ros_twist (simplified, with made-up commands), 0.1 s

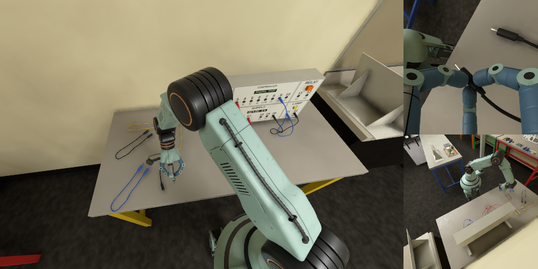R 307 291 78, -58 0 -81, 81 2 -58, 10, tips 0 -12 131, 12 5 132, -13 6 132. Base. Head -9 54. Camera 40 200 762, 58 -9 -81, -15 -99 0

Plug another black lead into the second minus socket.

twist: {linear: {x: 0.018, y: -0.227, z: 0.102}, angular: {x: -0.09, y: 0.19, z: -1.30}}
gripper: {position: 0.000}
thumb: {thumb_x: 0.000, thumb_y: 0.000, thumb_z: 0.000}
index: {index_x: 0.000, index_y: 0.000, index_z: 0.000}
middle: {middle_x: 0.000, middle_y: 0.000, middle_z: 0.000}
cmd_vel: {linear: {x: 0.000, y: 0.000}, angular: {z: 0.00}}
head: {pan: 0.00, tilt: 0.00}
